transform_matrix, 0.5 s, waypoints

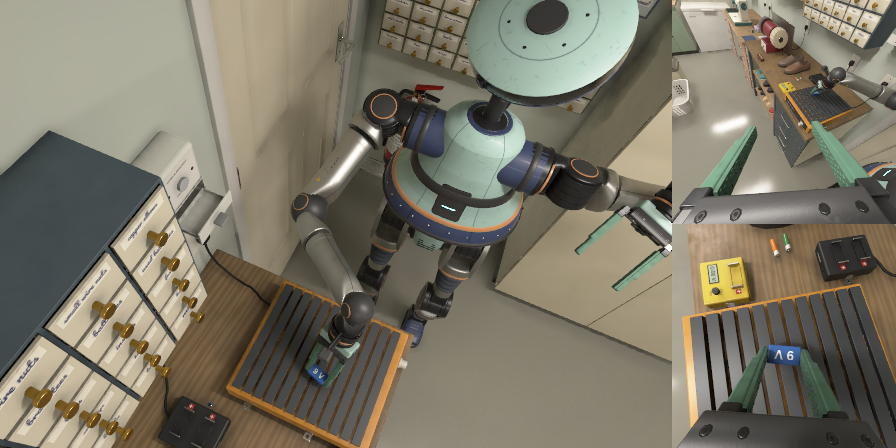R 610 -134 1004, 43 -13 -89, -30 -96 -1, 45. L 296 282 1343, 71 -40 -58, -39 -91 16, 80. Camera 865 -78 2079, -50 -14 -85, -40 91 8
right matrix: 0.851 -0.295 0.434 0.610 -0.267 -0.955 -0.127 -0.134 0.452 -0.008 -0.892 1.004; gripper: 0.045
left matrix: 0.590 -0.387 0.709 0.296 -0.112 -0.908 -0.403 0.282 0.800 0.158 -0.579 1.343; gripper: 0.080

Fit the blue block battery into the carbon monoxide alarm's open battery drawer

right matrix: 0.760 -0.518 0.392 0.600 -0.463 -0.855 -0.232 -0.152 0.455 -0.005 -0.890 1.102; gripper: 0.035
left matrix: 0.589 -0.387 0.709 0.295 -0.112 -0.908 -0.403 0.282 0.800 0.158 -0.579 1.343
